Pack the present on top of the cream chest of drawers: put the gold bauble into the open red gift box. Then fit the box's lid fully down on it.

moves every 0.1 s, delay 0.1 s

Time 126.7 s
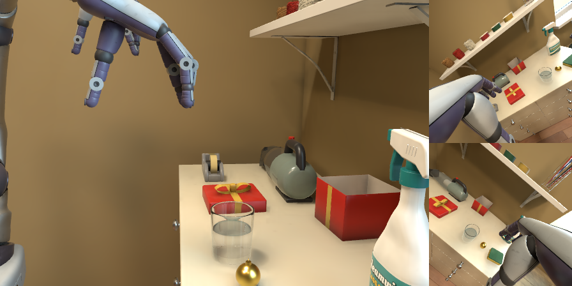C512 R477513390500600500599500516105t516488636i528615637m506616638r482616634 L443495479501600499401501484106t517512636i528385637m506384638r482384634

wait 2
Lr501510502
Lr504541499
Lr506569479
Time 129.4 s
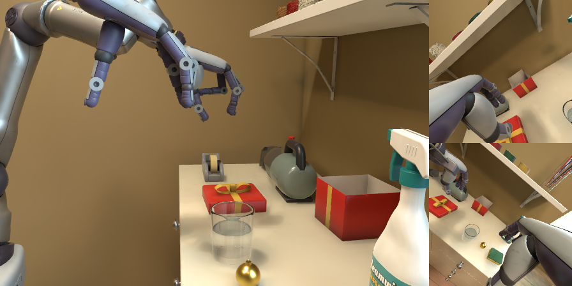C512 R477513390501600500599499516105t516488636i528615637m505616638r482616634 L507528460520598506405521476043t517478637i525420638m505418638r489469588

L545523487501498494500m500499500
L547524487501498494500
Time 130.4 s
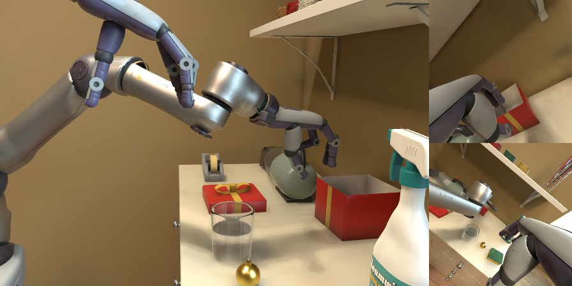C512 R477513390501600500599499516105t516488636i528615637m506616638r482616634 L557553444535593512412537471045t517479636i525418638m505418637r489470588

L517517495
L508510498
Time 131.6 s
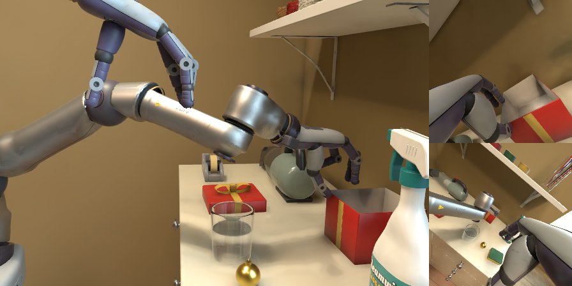C512 R477513390500600500599500516105t516488636i528615637m506616638r482616634 L565560442538592512412540473045t517479636i525418638m505418637r489470588

L495499505500516503500
L495499506499518503500
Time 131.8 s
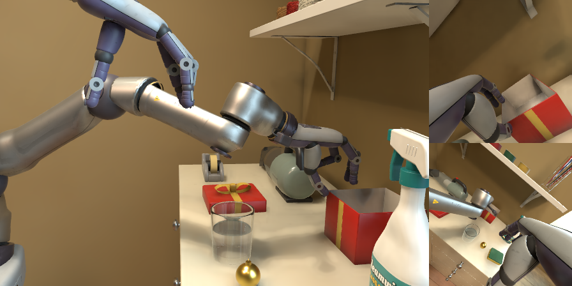C512 R477513390500600500599500516105t516488636i528615637m505616638r482616634 L564560443537592509409538482045t517479636i525418638m505418637r489470588

L495499505499518504500
L495499506499517504500
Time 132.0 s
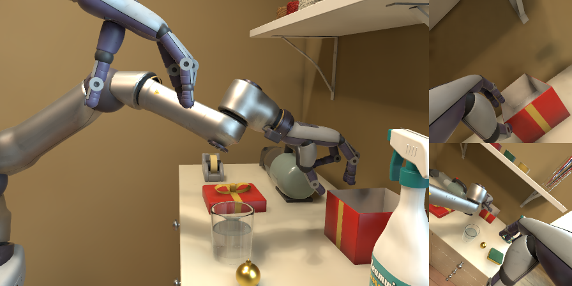C512 R477513390500600500599500516105t516488636i528615637m506616638r482616634 L563560444536593504407536495045t517479636i525418638m506418637r489470588

L495499506500517503500
L496498507500517503500
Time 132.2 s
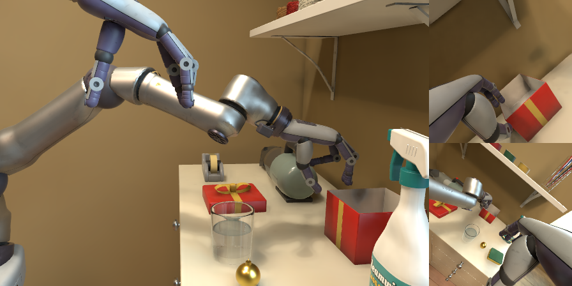C512 R477513390500600500599500516105t516488636i528615637m506616638r482616634 L562560444533594499406533507045t517479636i525418638m505418637r489470588

L496498505500517503500
L495500503500516504500
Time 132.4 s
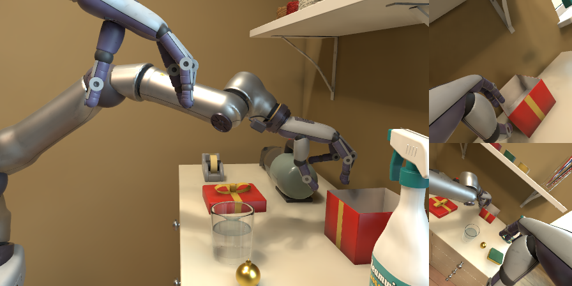C512 R477513390500600500599500516105t516488636i528615637m506616638r482616634 L561559446531595495407532518045t517479636i525418638m506418637r489470588

L496500502500513503500
L497500500500510502500
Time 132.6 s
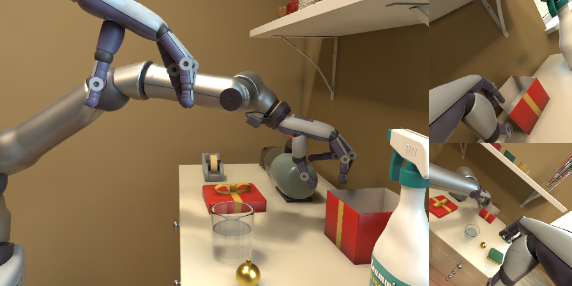C512 R477513390500600500599500516105t516488636i528615637m505616638r482616634 L560559447528596492409529529045t517479636i525418638m505418637r489470588

L498500500500506501500
hold
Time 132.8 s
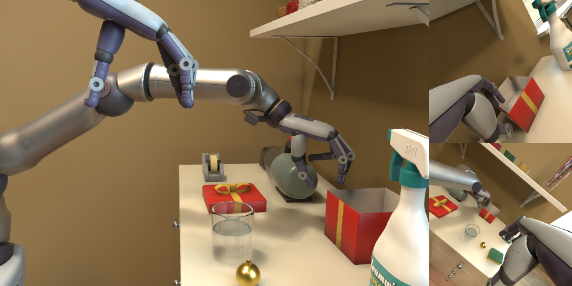C512 R477513390500600500599500516105t516488636i528615637m505616638r482616634 L560559447526596490411528536045t517479636i525418638m505418637r489470588

hold
hold
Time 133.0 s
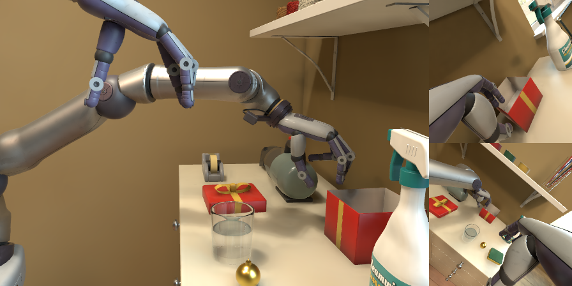C512 R477513390500600500599500516105t516488636i528615637m505616638r482616634 L559559447526596489412528538045t517479636i525418638m506418637r489470588

L500499499501502499500
L501498498502505497500
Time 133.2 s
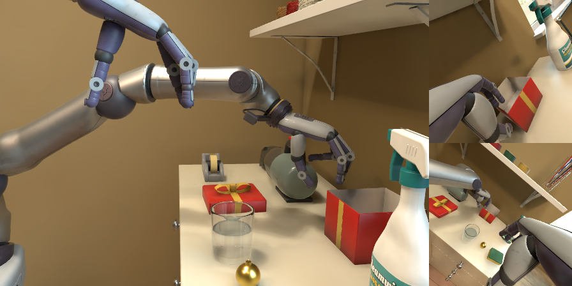C512 R477513390500600500599500516105t516488636i528615637m505616638r482616634 L559559447526596489412528538045t517479636i525418638m506418637r489470588

L502498497503508496500
L502499497504509495500
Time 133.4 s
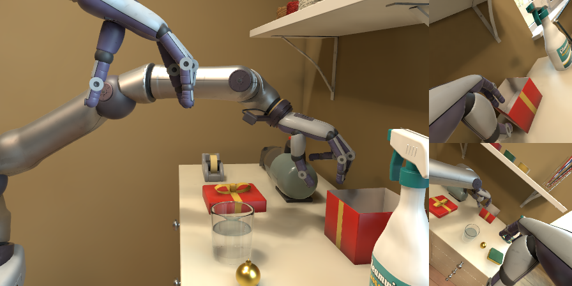C512 R477513390500600500599500516105t516488636i528615637m505616638r482616634 L560558447528596490414529542045t517479636i525418638m505418637r489470588

L502499497504509494500
L502499498503509495500
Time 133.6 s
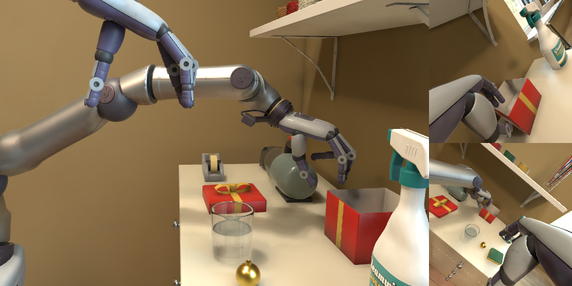C512 R477513390500600500599500516105t516488636i528615637m505616638r482616634 L560558446530595491418531549045t517479636i525418638m506418637r489470588

L502504498502506497500
L502507498
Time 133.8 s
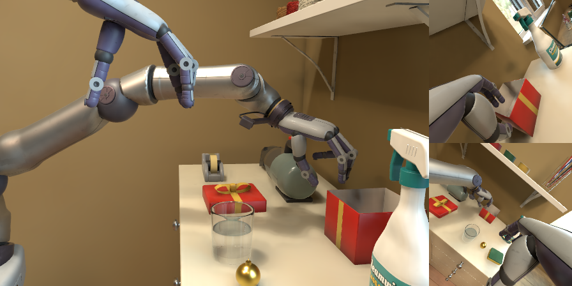C512 R477513390500600500599500516105t516488636i528615637m506616638r482616634 L561558445534594491423533555045t517479636i525418638m506418637r489470588

L501505499500501499500
hold
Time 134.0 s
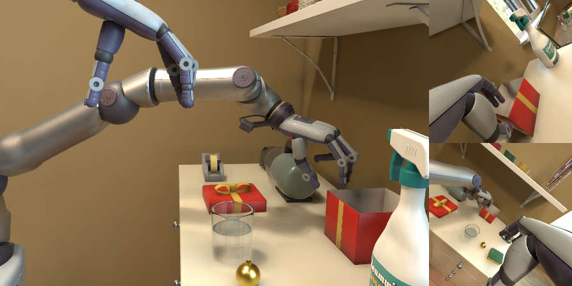C512 R477513390500600500599500516105t516488636i528615637m505616638r482616634 L561559445535593491425533557045t517479636i525418638m506418637r489470588

hold
hold
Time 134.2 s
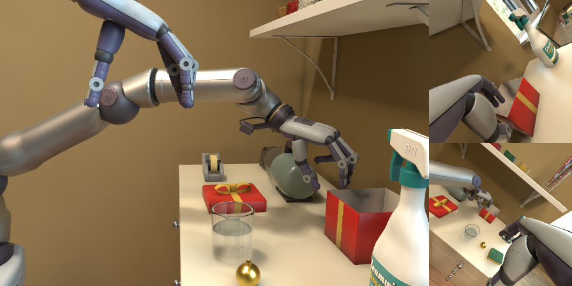C512 R477513390500600500599500516105t516488636i528615637m505616638r482616634 L561560445535593491425534557045t517479636i525418638m505418637r489470588

L499509499
L500517499
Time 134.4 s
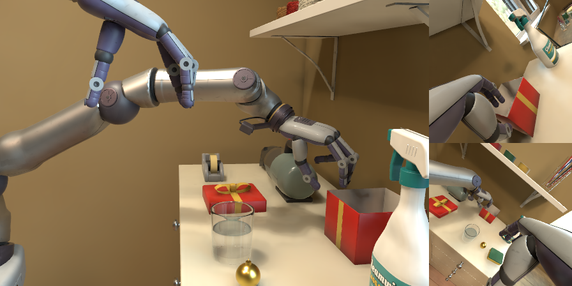C512 R477513390500600500599500516105t516488636i528615637m506616638r482616634 L561560445535593491425534557045t517479636i525418638m505418637r489470588

L500521500
L499520500
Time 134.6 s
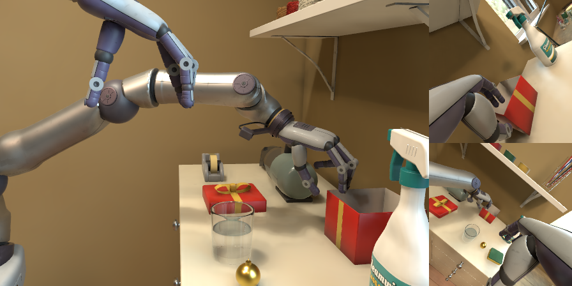C512 R477513390500600500599500516105t516488636i528615637m506616638r482616634 L561564445535593491425534557045t517479636i525418638m505418637r489470588

L497514502
L495508504
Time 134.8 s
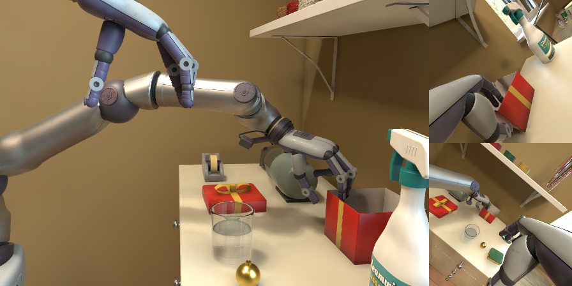C512 R477513390500600500599500516105t516488636i528615637m505616638r482616634 L561568445535593491425534557045t517479636i525418638m505418637r489470588

L491503504500498502500
L488501502501497503500
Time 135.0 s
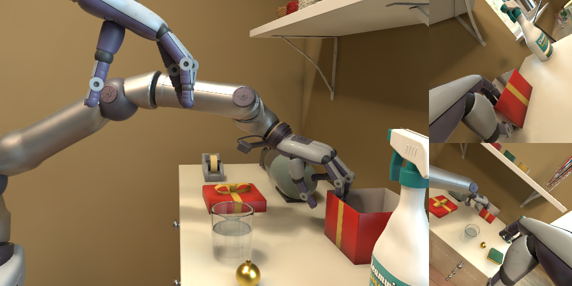C512 R477513390500600500599500516105t516488636i528615637m505616638r482616634 L560570446535593491425534557045t517479636i525418638m506418637r489470588

L483498502501496505500
L478498504502496507500
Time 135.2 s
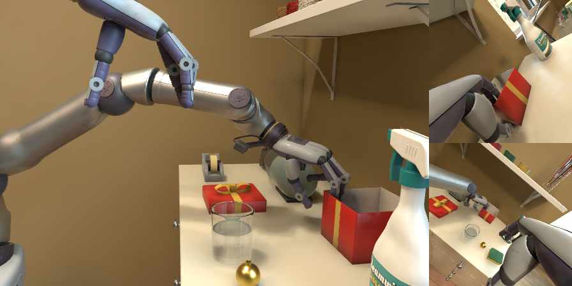C512 R477513390500600500599500516105t516488636i528615637m505616638r482616634 L558570446533594492423532555045t517479636i525418638m506418637r489470588

L476497506502496507500
L474497507502496507500
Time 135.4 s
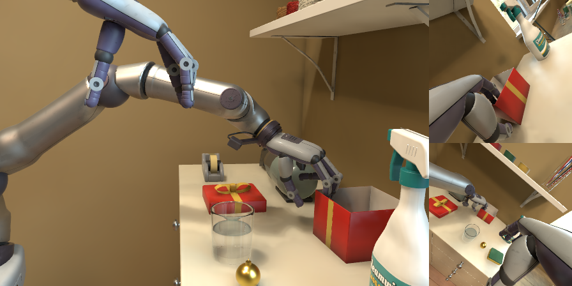C512 R477513390500600500599500516105t516488636i528615637m506616638r482616634 L553570447529596494420528553045t517479636i525418638m506418637r489470588

L475498508501497506500
L476499508500497504500
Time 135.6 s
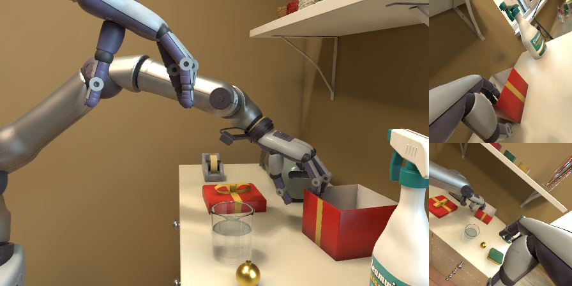C512 R477513390500600500599500516105t516488636i528615637m505616638r482616634 L547569449524597496417523551045t517479636i525418638m505418637r489470588

L481500507
L486499506
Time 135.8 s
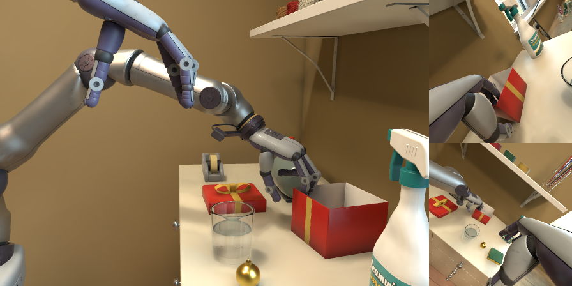C512 R477513390500600500599500516105t516488636i528615637m506616638r482616634 L542569451522598497415520549045t517479636i525418638m505418637r489470588

L493500504500500501500
hold
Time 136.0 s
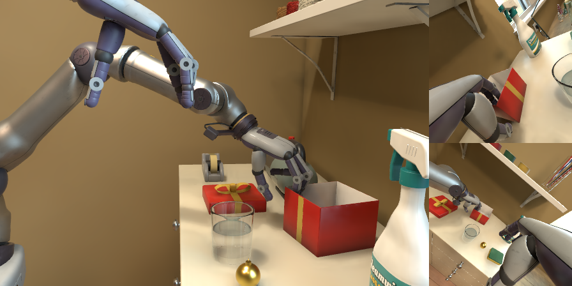C512 R477513390500600500599500516105t516488636i528615637m506616638r482616634 L539569452521598497415520549045t517479636i525418638m506418637r489470588

hold
hold
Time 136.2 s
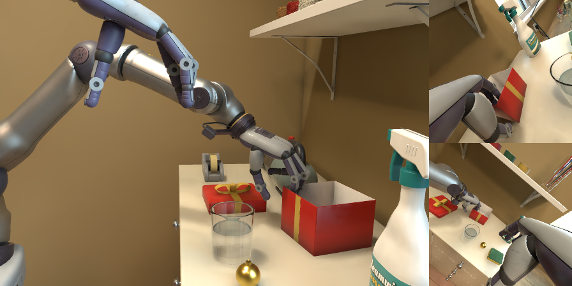C512 R477513390500600500599500516105t516488636i528615637m505616638r482616634 L538569453521598497415520549045t517479636i525418638m505418637r489470588

R496500492 L503490498t500506500i501494500m500494500
R491500482 L505479498t500511500i501489500m500489500
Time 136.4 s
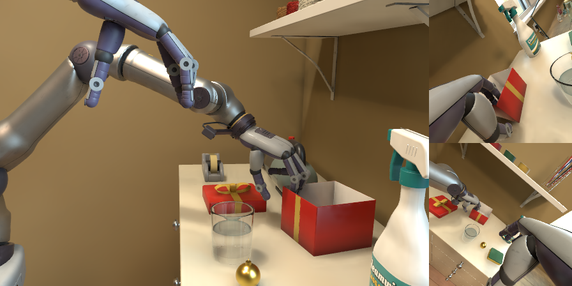C512 R477513390500600500599500516105t516488636i528615637m505616638r482616634 L538569453520598497415519549045t517479636i525418638m505418637r489470588

R486500473 L503467498500499501500
R482500468 L500460496500498502500t500507500
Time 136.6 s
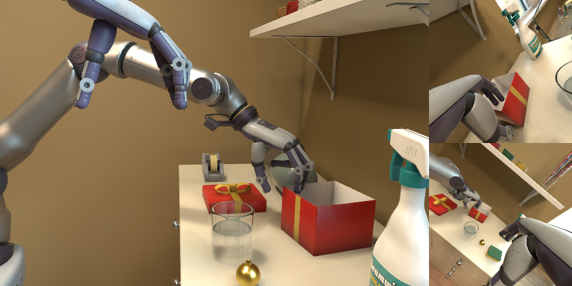C512 R474513385500600500599499516105t516488636i528615637m506616638r482616634 L539563452520598497415519548059t517486637i526411638m506410638r489470588

R481499466 L492469479500498504500
R484500469 L485485462500497505500
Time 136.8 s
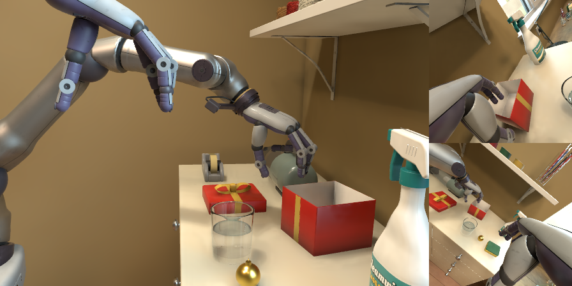C512 R470513378501600500599499516105t516488636i528615637m506616638r482616634 L539554450519598497414518547066t516490637i526407638m505407637r489470588

R488500476 L482496453500496505500
R491500484 L481500451500496504500
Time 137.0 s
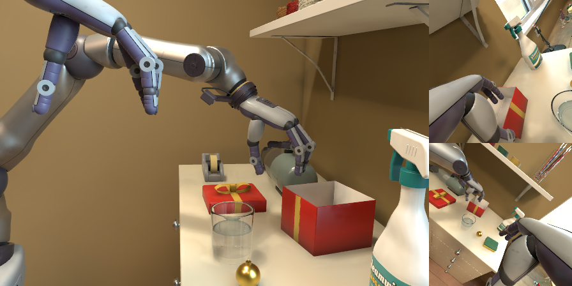C512 R467513371501600500599499516105t516488636i528615637m505616638r482616634 L534552441515599497412514545067t517490637i526407638m505407637r489470588

R496500492 L480502451500496503500
R499500497 L480502451500496503500
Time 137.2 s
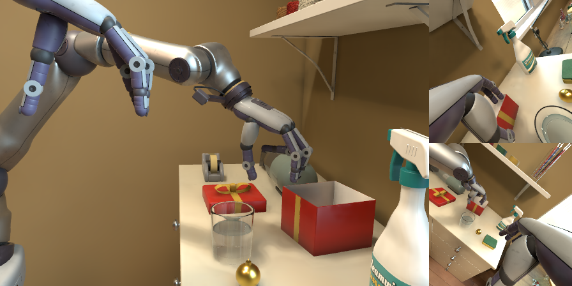C512 R465513369501600500599499516105t516488636i528615637m506616638r482616634 L530552430512599498410511542067t517490637i526407638m505407637r489470588

L480502450499496502500
L480503450499497501500
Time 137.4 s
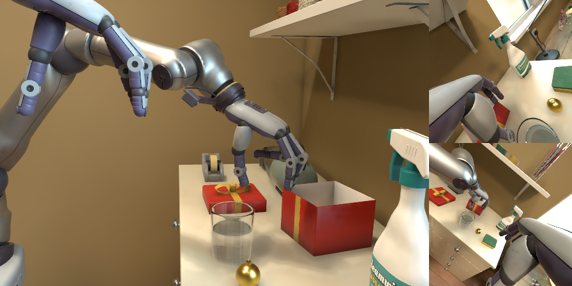C512 R465513368500600500599499516105t516488636i528615637m505616638r482616634 L525553420510600498408510539067t517490637i526407638m506407637r489470588

L480506452499498501500
L481511455499498500500
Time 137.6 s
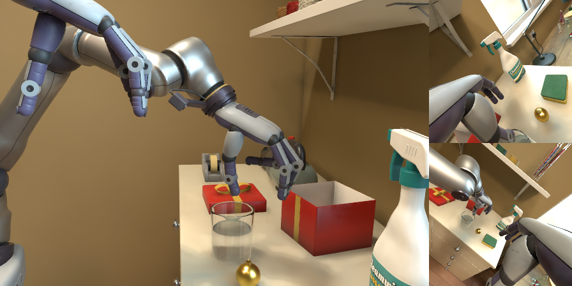C512 R465513368500600500599500516105t516488636i528615637m506616638r482616634 L520553409509600498408509537067t517490637i526407638m506407637r489470588

L487521467
L493530480498499500500
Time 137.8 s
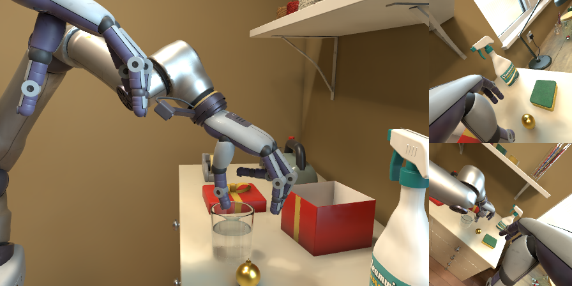C512 R465513368500600500599500516105t516488636i528615637m506616638r482616634 L516556400510599498407510536067t517490637i526407638m505407637r489470588

L498529491
L499521497
